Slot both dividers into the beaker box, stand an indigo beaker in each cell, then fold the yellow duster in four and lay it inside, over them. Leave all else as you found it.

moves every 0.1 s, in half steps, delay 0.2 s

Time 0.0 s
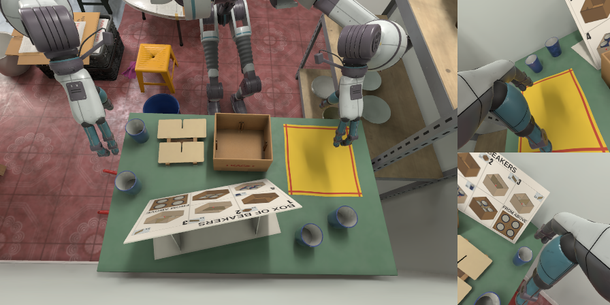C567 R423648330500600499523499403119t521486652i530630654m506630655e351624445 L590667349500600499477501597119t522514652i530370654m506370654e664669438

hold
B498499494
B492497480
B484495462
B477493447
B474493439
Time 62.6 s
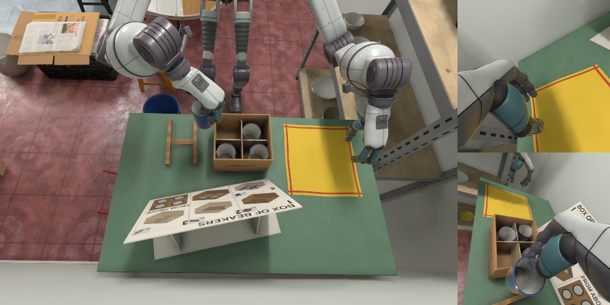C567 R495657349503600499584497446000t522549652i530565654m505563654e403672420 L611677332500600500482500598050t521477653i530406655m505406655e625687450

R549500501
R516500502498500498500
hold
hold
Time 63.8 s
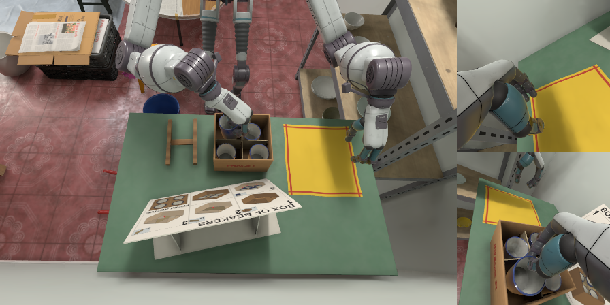C567 R513678348508600497584492447000t522549652i530565654m505563654e413684425 L610677332501600500482500598050t521477653i530406655m505406655e625687450

R500520500
R498516498t501525489m501494497
hold
hold
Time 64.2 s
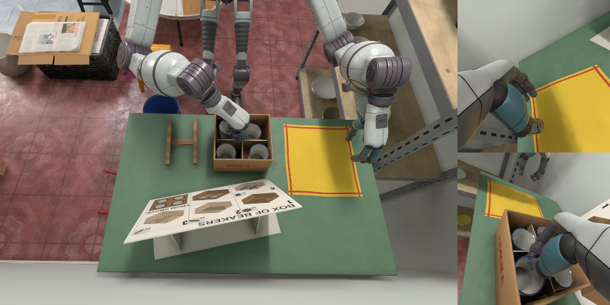C567 R514686349508600496584491447000t522549653i529565654m505562653e412688429 L610677332501600500482501598050t521477653i530406655m505406655e625687451

R499510496t501521492i500487495m501495498 L524530503500498500500
Rt500508497i500495498m500498499 L549556509500494500500
R498508498t500499500i499500500m499500500 L559570511500494500500
R497506497i499501500m499501500 L553560510500494500500
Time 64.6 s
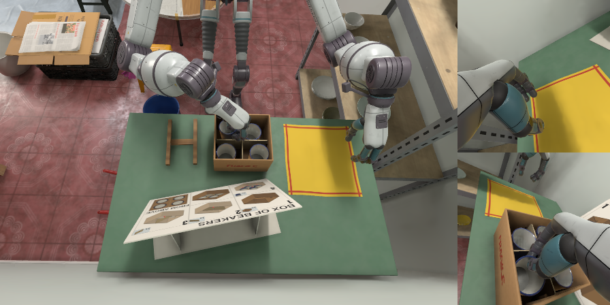C567 R513686349508600495584490447000t522548652i530565654m506562653e412688429 L612678332501600500481501598050t521477653i530406655m505406655e625687452

R495504497i500502500m500502500 L532538505
R495502497t500501500 L512514501
Rt500499499i500504500m500504500
R496494499t500494499i500508500m500510500
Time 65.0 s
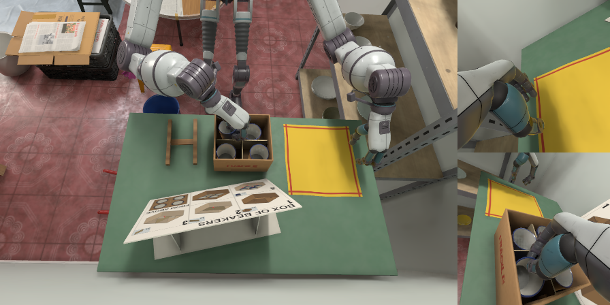C567 R513686349508600496585491447000t522545653i529566654m506562653e411688429 L622690335500600500477500597050t521477653i530406655m505406655e628691460

R496464499t499489500i500514501m500512501
R503430497502502500500t499487501i500517501m500518501
R522412493502508500500t500488501i500515501m500518502
R543420489502518502500t500489500i500511500m500515501
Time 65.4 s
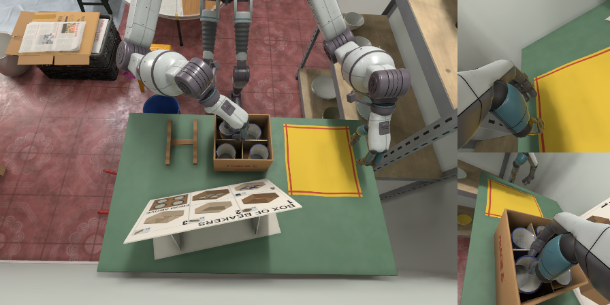C567 R512683349508600496584491447011t522541652i529574654m506571653e411687428 L622691334501600500477500597050t521477653i530406655m505406655e628691460

R576454482503530505500t500489500i500509500m500511501
R602488476503542505500t500493500m500506500
R616506475503546505500e584468458
R617508473501546504500e586460458
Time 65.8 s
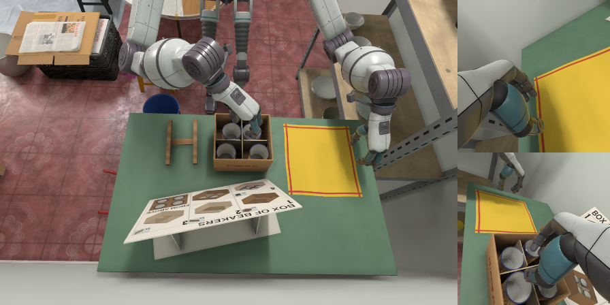C567 R521668347506600497577493437043t521526653i529590654m506590654e420680419 L622690334501600500477500597050t521477653i530406655m505406655e628691460

R613506473499546504500e602468466
R614510475501546504500e620480476
R616512475501546504500e623472481
R612524478499544504500e600452476
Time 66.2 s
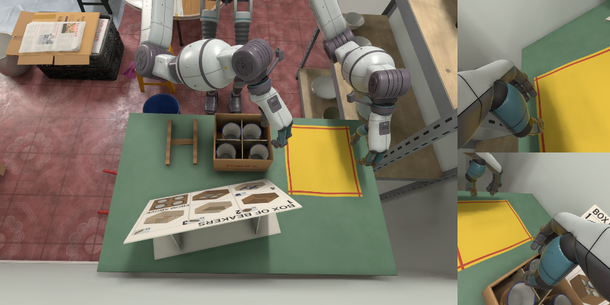C567 R544669341503600499553498415050t521523653i529593654m506593654e440673410 L622691334501600500477500597050t521477653i530406655m505406655e628690460

R584554484497534503500e549446474 L500500500
R550584487498522502500e507460479
R518592492e489494495
R504580499e488520508
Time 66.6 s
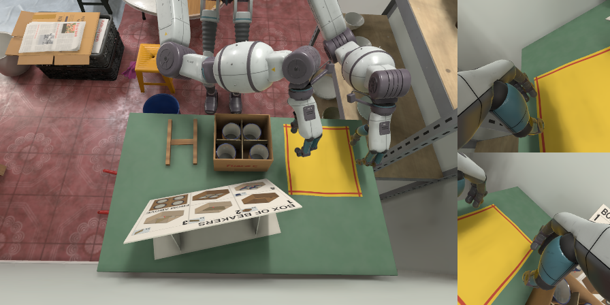C567 R566675337500600500525500403050t521523653i529594654m506593654e460664405 L623691334501600500477500597050t521477653i530406655m505406655e628690460

R500550502
R500520502
hold
hold
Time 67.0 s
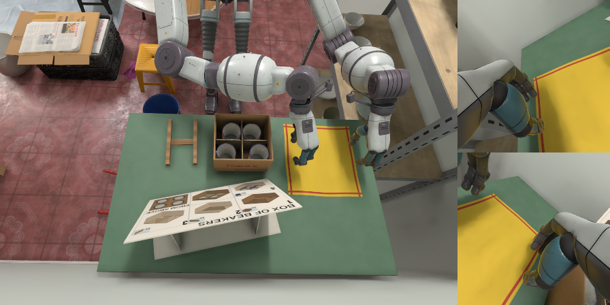C567 R569691336500600500521500402050t521523653i529593654m506593654e459665405 L622691334501600500477500597050t521477653i530406655m505406655e628691460

R501530494 L500530502
R504558491 L499556504
R506564493 L499564504
R505546497 L500546502
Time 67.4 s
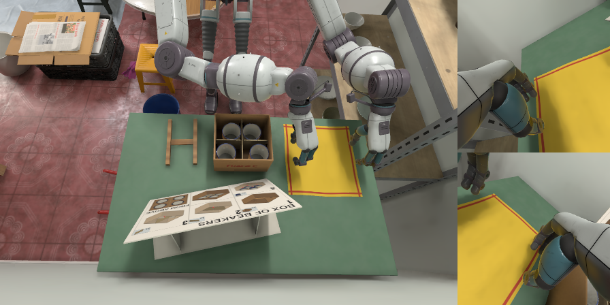C567 R569692335500600499521499402050t521523653i529594654m506593654e459666406 L622692334501600500477501597050t521477653i530406655m505406655e628691461

R500532500e497508505 L498534502
R500526502 L498524502
R500514500 L500514500
hold
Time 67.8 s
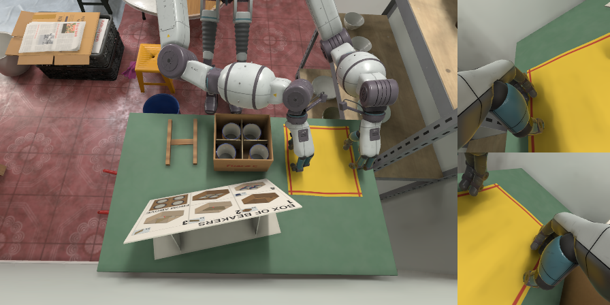C567 R570703334500600500521500402050t521523653i529593654m506593654e460670408 L622703335501600500477500597050t521477653i530407655m505406655e626695465

hold
hold
Ri501500500 L500502500m501500500
Ri501500501m500501501
L502504498
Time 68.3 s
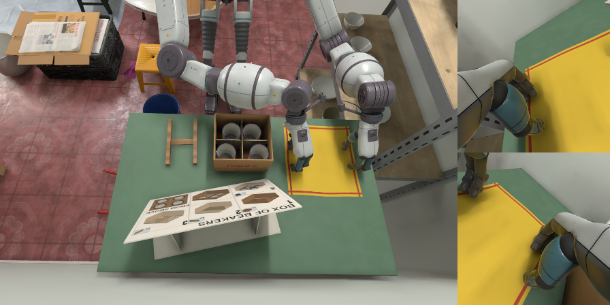C567 R570704334500600499521499402050t521523653i529593654m506593654e459670408 L622704335501600500477500597050t521477653i530407654m505406654e626695466

hold
hold
L500504498500498500500
Lm499500500
Rt500502500i500497500m500498500 Lt500498500i500501500m499502500
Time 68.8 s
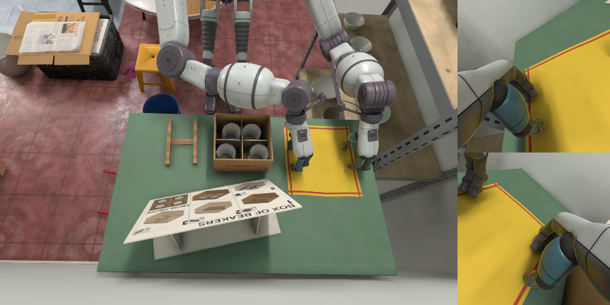C567 R570704334500600498521498402050t521522653i530593655m506593655e459670408 L622705335501600500477501597050t521477653i530407654m506407654e626695466

R500508500t500505500i500494500m500495500 Lt500495500i500505500m500505500
R500506500m500495500
Rt500505500i500493500m500495500 Li500505500m500505500
Rt500504500i500493500m500495500 Lt500496500i500504500m500505500
Rt500504500i500493500m500495500 Lt500496500i500504500m500505500
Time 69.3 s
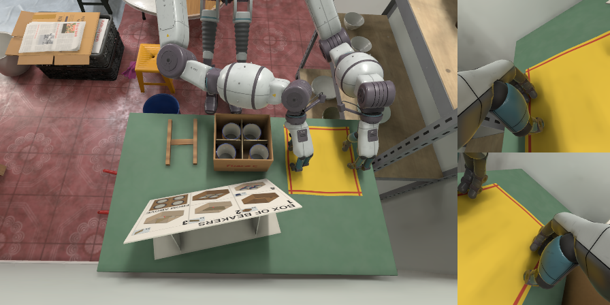C567 R570704334501600499521498402043t521526653i530589655m506589655e459670408 L622705335501600499477501597043t521474653i530410654m506410654e625695466

Rt500504500i500493499m500495500 Lt500496500i500504500m500505500
Rt500504500i500492499m500495500 Lt500495500i500504500m500505500
Rt500504500m500495500 Lt500495500i500504500m500505500
Rt500504500i500495500m500495500 Lt500495500i500504500m500505500
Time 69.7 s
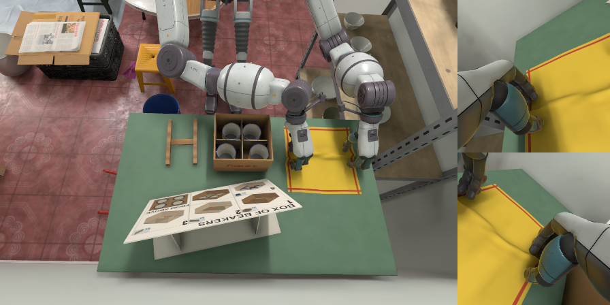C567 R570704334501600499521499402032t521530653i530583655m506583655e459670408 L622705335501600500477501597036t521472653i530415654m506416654e625695466

Rt500505500i500496500m500495500 Lt500494500i500504500m500505500
Rt500505500i500496500m500495500 Lt500494500i500504500m500505500
Rt500505500i500495500m500495500 L500506498t500494500i500504500m500505500
Rt500506500i500495500m500495500 Lt500493499i500505500m500505500
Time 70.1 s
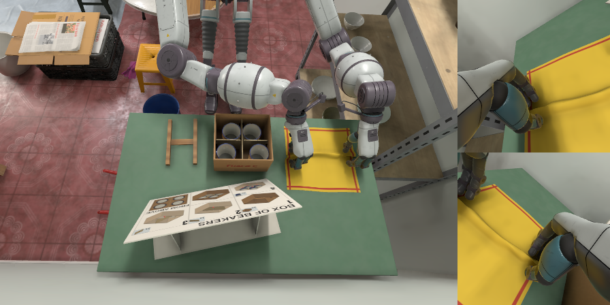C567 R570704334500600499521499402022t521534653i530576655m506577655e459670408 L622704335501600500477500597026t521468654i530420654m506422655e625695466

Rt500506500i500495500m500495500 Lt500493499i500505500m500505500
Rt500506500i500495500m500495500 Lt500493499i500505500m500505500
Rt500506500i500495500m500495500 Lt500495500i500505500m500505500
Rt500507500i500494500m500495500 Lt500496500i500505500m500505500
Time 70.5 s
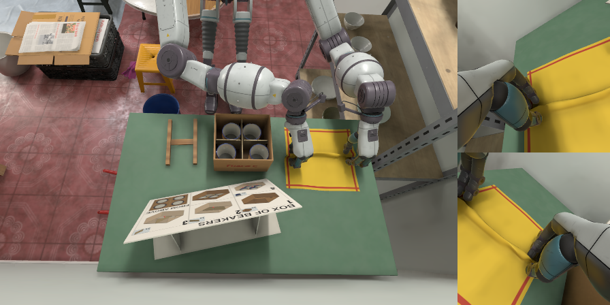C567 R570704334500600499521499402011t521539654i530570655m506571655e459670408 L622705335501600500477500597015t521462653i530426655m506428655e625695466

Rt500507500i500494500m500495500 Lt500496500i500505500m500505500
Rt500508499i500494499m500495500 L500504500t500494500i500506500m500505500
R498504498t500509499m500495500 Lt500494500i500507500m500505500
R498502498t500506498i500497499m500499499 L500502500t501492499i500503499
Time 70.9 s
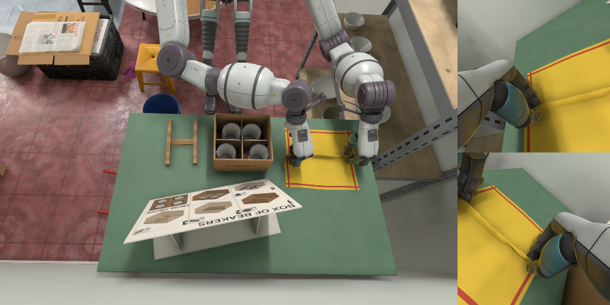C567 R570704335500600500522500402000t521544654i530564655m506565655e459670408 L622704335501600499477501597006t521458654i530430655m506434655e625695466

Rt501517495i499490496m500495497 Lt501491498i500507498m500503499
R500500500t503528490i499482493m501491495 L500498498t502481494i499515495m500507497
R500494502t504536485i498477490m501488494 L500492500t503471489i499519492m501510495
R499472504 L501470504t504467486i499521490m501511494
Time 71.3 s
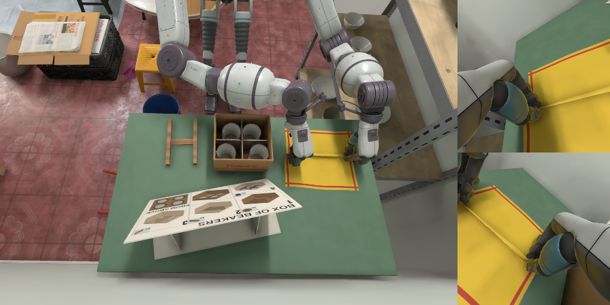C567 R570704334500600500521500402000t521545655i530564655m506563655e459670408 L622704335501600499477501597000t521454654i530436655m506438655e626695466

R500446508 L500448510
R501430513 L499432512
R499430514e500470484 L499430514
R499432512 L501432513t504470487
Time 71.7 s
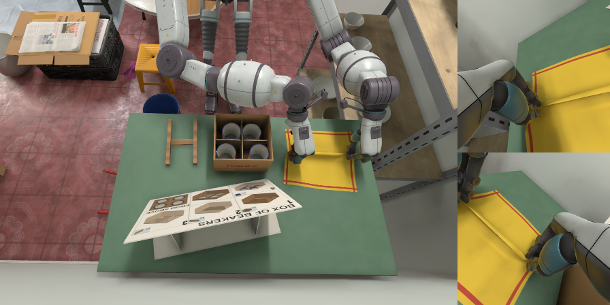C567 R570698335500600499521499402000t522546654i532563655m506560654e459668407 L622699336501600499477501597000t521452653i529434656m505441654e627694465

R500440510 L502440511i501524490
R501464506 L501464506
hold
L500500500
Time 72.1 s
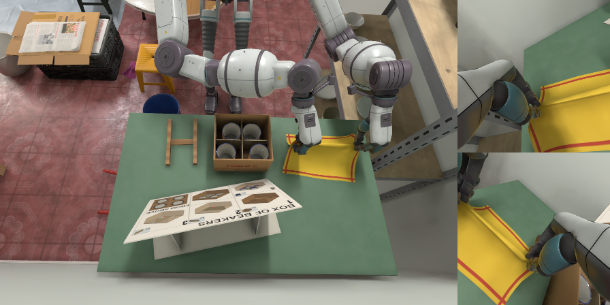C567 R569684338500600499521499402000t522546654i532563655m506560654e459663404 L622685339501600499477501597000t521452653i528434656m505441654e629690462

Lm502508495
hold
hold
hold
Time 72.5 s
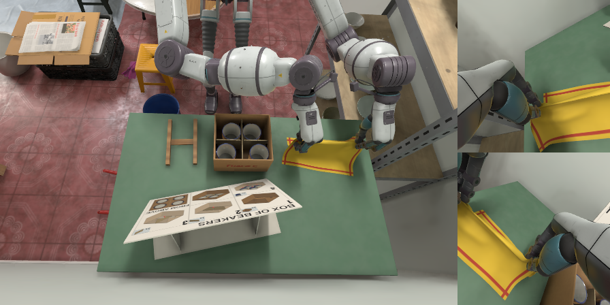C567 R569683338500600500521499402000t522546654i532563655m506560654e460662404 L622683339501600500477501597000t522452653i530435656m505441654e630689461

Lm501509495
L500500500
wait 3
R500466508 L500466508
R500436516e501470486 L500436516
R500426516e495450476 L500426516
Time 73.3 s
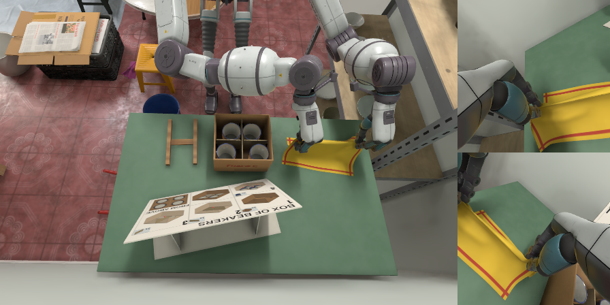C567 R569682338500600500521500402000t522546654i532563655m506560654e460662404 L622683339501600500477500597000t522452653i530435656m505441654e630689461

R499448506e491446475 L498448508
R499490487e493468486 L499492487
R499530469e498496498 L501530469
R499554459e503514505 L500554457
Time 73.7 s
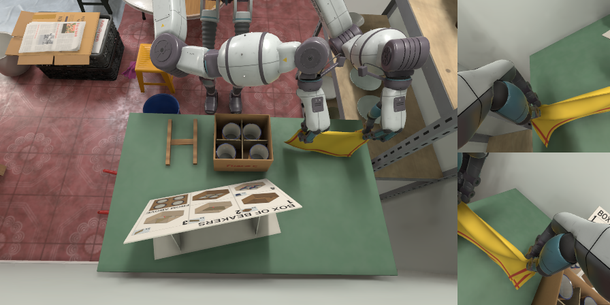C567 R570669341500600499522499402000t522546654i532563655m506560654e459654400 L622670342501600499477501597000t522452653i530435656m505441654e632685458

R501554453e505512505 L501554453
R499550451 L501550453
R499550451 L501550453
R499550451e501488494 L499550451
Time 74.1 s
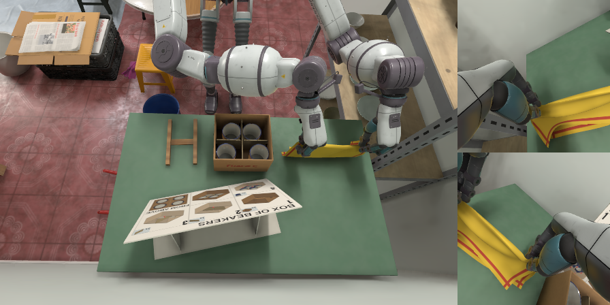C567 R570680332500600500521500402000t522546654i532563655m506560654e459654400 L622680333501600500477500597000t522452653i530435656m505441654e629686455

R499552451e498476489 L499552449
R498550448e499466487 L501552449
R499552451e505462487 L501552449
R499548451e507456485 L501550451
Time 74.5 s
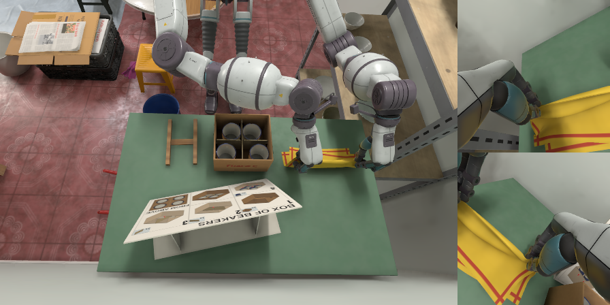C567 R569690322499600500521500402000t522546654i532563655m506560654e461652400 L622691322500600501477500597000t522452653i530435656m505441654e625687451

R501546453e513458487 L501546453
R500534457e515464489 L499536459
R498524465e514470493 L501524467
R498512481e507482495 L500514482
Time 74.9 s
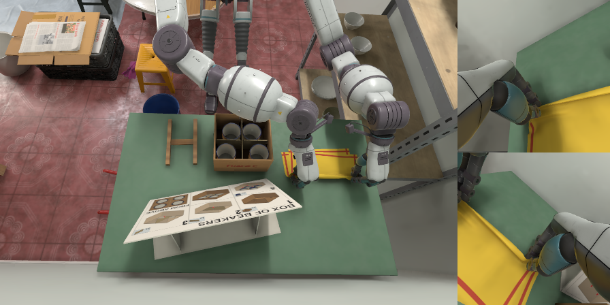C567 R569700312499600500521500402000t522546654i532563655m506560654e463644397 L622700312500600501477500597000t522452653i530435656m505441654e620687445

R499502494
hold
hold
hold
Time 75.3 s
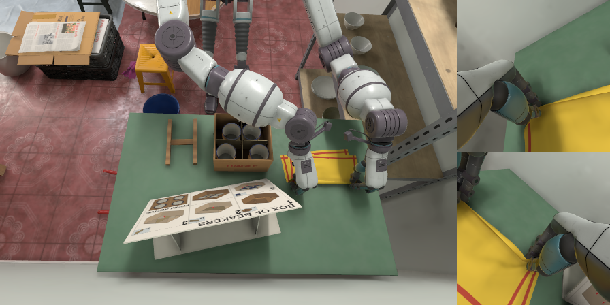C567 R569703308500600500521500402000t522546654i532563655m506560654e465640396 L621703309501600500477500597000t522452653i530435656m505441654e618686443

hold
L500500498t502474490i499519492m501505497
L501500496t500494496i500501498m500489500
L501500494t499518500i499478501m500473501
L499500494t498526501i499476500m500469501
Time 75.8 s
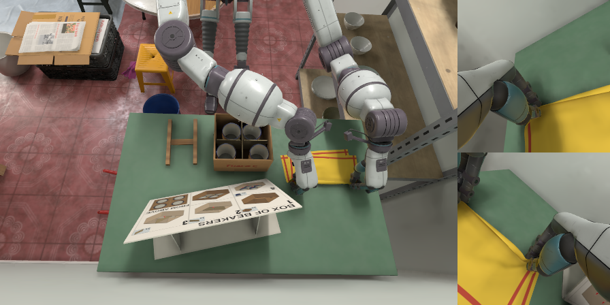C567 R569702308500600500521500402000t522546654i532563655m506560654e465640396 L622703309501600500477501597000t523452653i531435656m505440654e618686443

L499500494t499528501i499478499m501477500
L499498496t500514500i500488498m501489500
L500484492
L502468492t500499500i500497500m500499500
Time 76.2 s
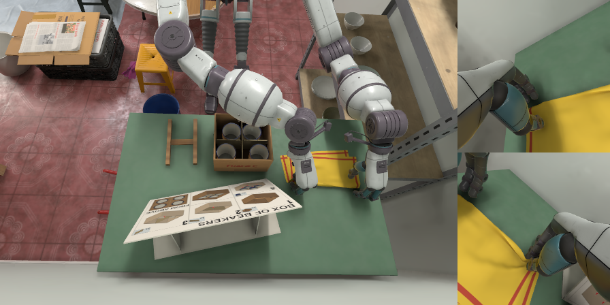C567 R569702308500600500521500402000t522546654i532563655m506560654e465640396 L622703307501600500477500597046t521476654i530411655m506409654e617686442

L511460517494500499500t500499500
L521466550486500497500
L533480581481500496500
L538492593479502495500
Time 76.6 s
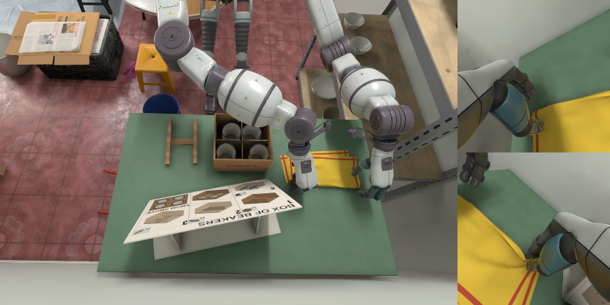C567 R569703308500600500521500402000t522546654i532563655m506560654e465640396 L623697309502600497477503597050t522477653i530407655m506407654e618684441

L533506579482502496500
L522514554488500497500
L510512527
L504506509
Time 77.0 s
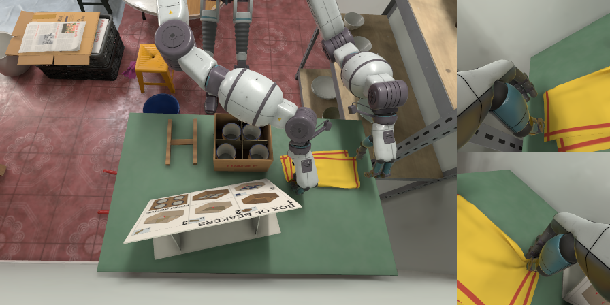C567 R569702308500600499521499402000t522546654i532563655m506560654e465640396 L630695325505598483478518596050t522477653i530407655m506407654e627692462

hold
hold
L501522494
L501540488
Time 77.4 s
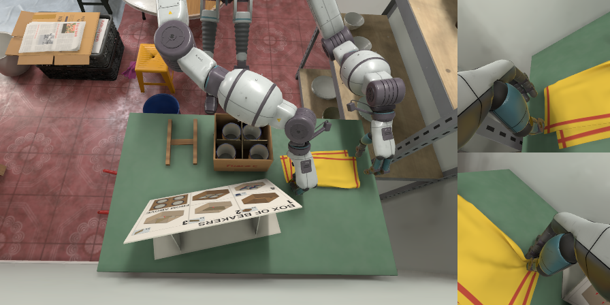C567 R569702308500600500521500402000t522546654i532563655m506560654e465640396 L631697327505598482477519596050t522477653i530407655m506407654e628694467

L498542491
L498526500
L497514512
L493512521
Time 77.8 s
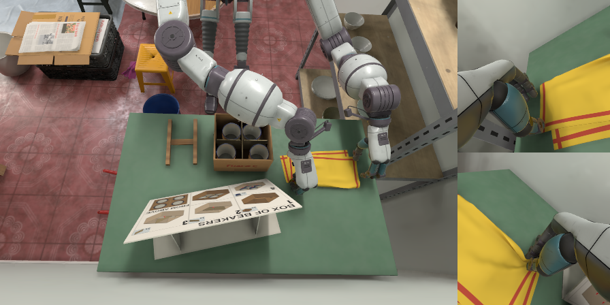C567 R569703308500600500521500402000t522546654i532563655m506560654e465640396 L631703325505598482477519596050t521477653i530407655m506407654e627695467

L492510525
L490510526t500506501
L490508526t500507501
L490508524t500508501
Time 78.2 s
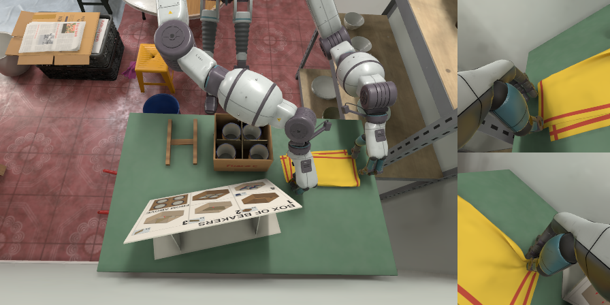C567 R569702308500600500521500402000t522546654i532563655m506560654e465640396 L630703329505598482477519596045t521472652i530407655m506407654e627697471

L494508515t500510501
hold
L502510502t500510501
hold
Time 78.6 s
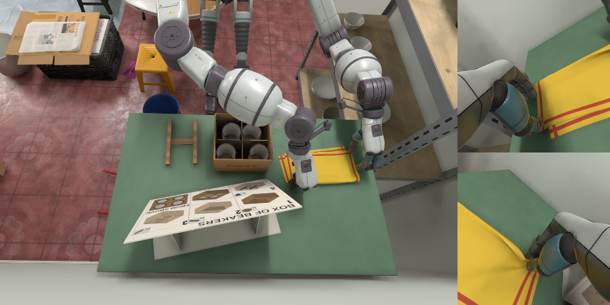C567 R569702308500600500521500402000t522546654i532563655m506560654e465640396 L628703333505598482477519596047t521474653i530407655m506407654e627698474

Rt503534486i496479491m501492496 L500508502t500510501
R500500498t502521491i497490495m500501498 L500494502t500510501
R501502496t500495498i499513500m499516500 L498478500500502500500
R501500494t499478499i499526500m499530501 L495466487498508498500t501504500
R501500494t500472500i499526500 L486464472501516496500t500496500
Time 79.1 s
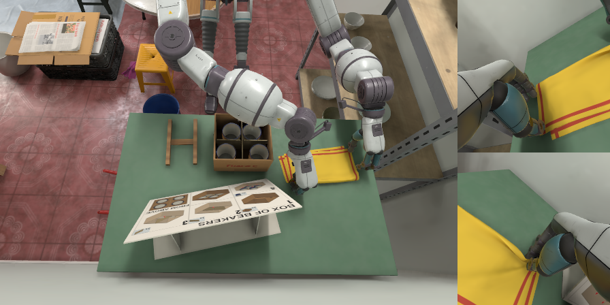C567 R569702308500600500521500402000t522547654i531564655m506562654e465640396 L628702334505598482477518596055t521482654i530407655m506407654e628698474

Rt500479500i499520499m500516500 L475478449504528493500t500494500
R499498494t500492500m500507500 L464494432506538491500t500494500
R498484489i500503500 L459502427508544492500
R498464489500498500500 L460500433508546494500
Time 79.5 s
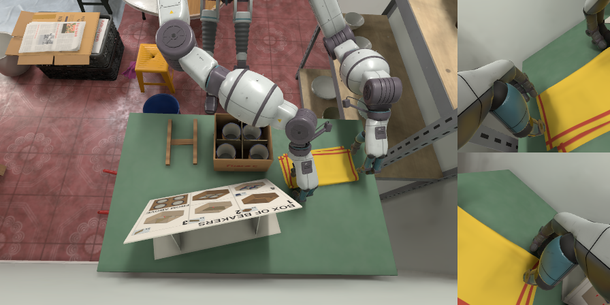C567 R569702307500600500521500402048t521522653i530591654m505590654e466640396 L624696326507598483493517598053t521480654i530407655m506407654e630693467

R501454506500484500500 L462496442507546495500
R502454529500468500500 L463496448507546495500
R506464545500454498500e446488492 L463496457507546495500
R510474547500448498500 L463496463507546495500
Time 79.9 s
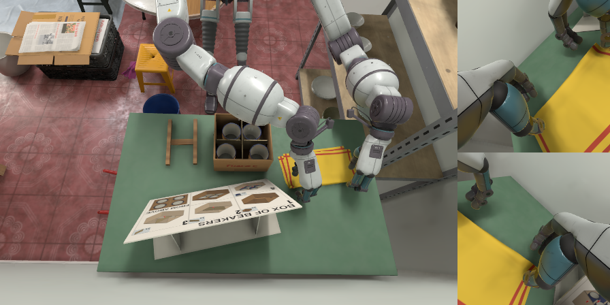C567 R569695307500600500529500404050t521522653i530593655m505593655e465637395 L616696313507599487526511596051t522478654i530407655m506407654e629684452

R516484549502446498500 L465496472509546498500
R524490549502444498500 L466498480508548500500
R531492546502444498500 L468496489508546500500
R537494543502446498500e508504502 L470494497510546500500
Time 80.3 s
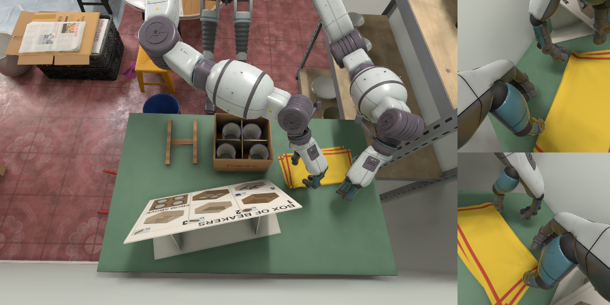C567 R572690317500600499561499421050t521522653i530593655m505593655e455636394 L608696306507599491557504582051t522478654i530407655m506407654e625676439

R544500543502446498500e524504501 L470492505510546502500
R548504540502444498500e538506505 L471492512510546502500
R555508539502444498500e552494504 L473492520509546504500
R561510537502446498500e565480505 L475492527509544504500
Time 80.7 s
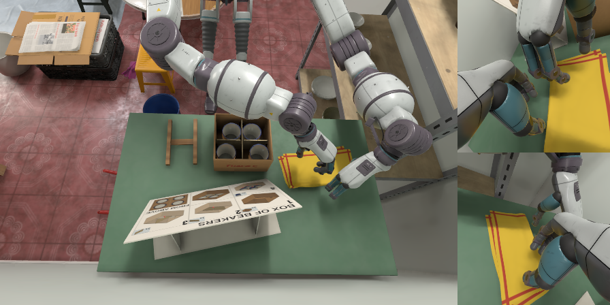C567 R580689326500600499587500451050t521522653i530593655m505593655e457637394 L601695306504600495581500559051t522478654i530407655m506407654e621669430

R557512529500454498500e569480503 L479492530507538504500
R548512521500464500500e566492509 L484496527505530503500
R526506512500478500500e541500507 L491496514503518503500
L497500505
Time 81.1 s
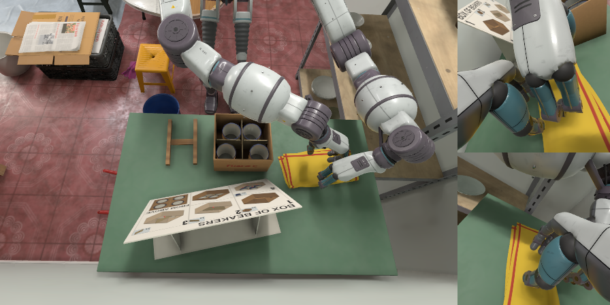C567 R591691333501600500599499485050t521522653i530593655m505593655e469634395 L596693311501600498595500532051t522478654i530407655m506407654e619664424

R498500500
hold
R500504500 L502504500
R498526502500498500500 L502526502502496500500
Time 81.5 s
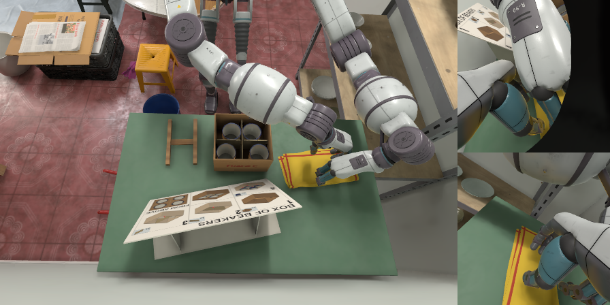C567 R593692334500600500600500491050t521522653i530593655m505593655e474634396 L595693313500600499596500527051t522478654i530407655m506407654e618664424

R495548503500494500500 L501548504500494500500
R496552501502494500500 L499552504500494500500
R498540500 L500538500
R500526502 L500528500
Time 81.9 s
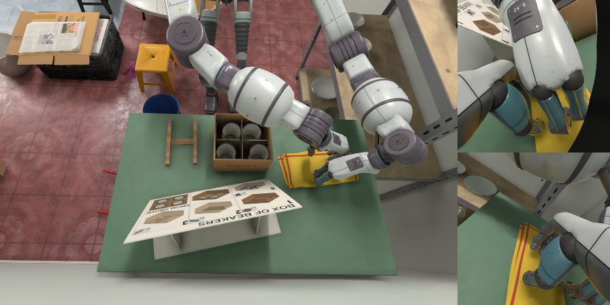C567 R593698334500600500600500494050t521522653i530593655m505593655e475637397 L595699313500600500596500530051t522478654i530407655m506407654e618666425

R499522504 L500522502
L500512502
R500506500
Rt500501500m501501500
